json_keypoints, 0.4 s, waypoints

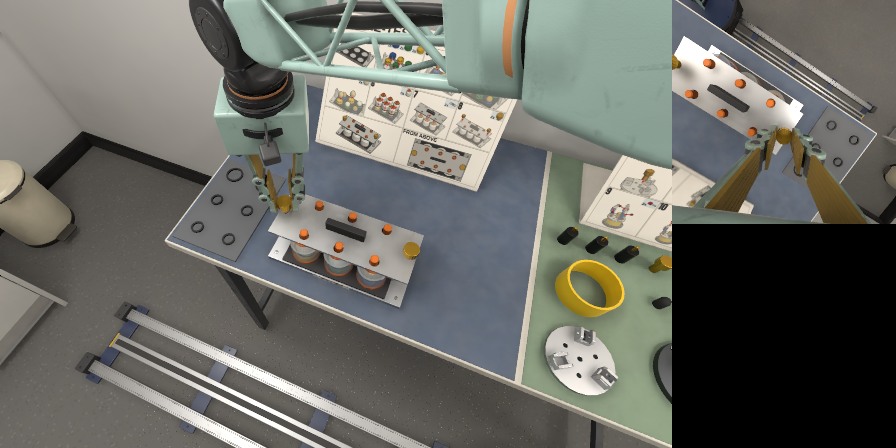R 958 -346 127, 0 1 -100, 90 43 0, 28. Base. Camera 713 -27 680, 20 -47 -86, -92 -39 0
{"arm": {"points": [958.2, -347.1, 246.9, 936.3, -356.7, 126.9, 979.8, -336.0, 126.9]}, "base": [0.0, 0.0, 0.000]}

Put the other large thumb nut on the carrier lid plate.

{"arm": {"points": [958.0, -346.3, 244.4, 948.9, -350.8, 124.4, 967.3, -342.3, 124.4]}, "base": [-0.5, 0.1, 0.000]}
